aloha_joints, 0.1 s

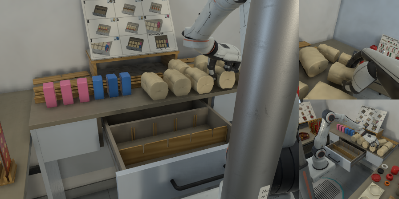R joints 13 15 109 -86 58 112, 634 -305 194, 29 -27 -92, 0 -96 28, 50, tips 22 28 177, 33 99 178, 9 100 178, -14 60 82, -31 58 74. Torso joints 390. Base. Camera -231 335 583, 85 -30 -44, -34 -94 -1
[0.226, 0.259, 1.901, -1.507, 1.011, 1.951, 0.37, 0.022, 0.028, 0.177, 0.033, 0.099, 0.178, 0.009, 0.100, 0.178, -0.014, 0.060, 0.082, -0.031, 0.058, 0.074, 0.390, 0.000, 0.000, 0.000]

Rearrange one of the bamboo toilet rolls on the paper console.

[0.224, 0.270, 1.891, -1.506, 1.012, 1.950, 0.26, 0.022, 0.034, 0.176, 0.033, 0.097, 0.177, 0.009, 0.097, 0.177, -0.015, 0.060, 0.082, -0.030, 0.058, 0.074, 0.390, 0.000, 0.000, 0.000]
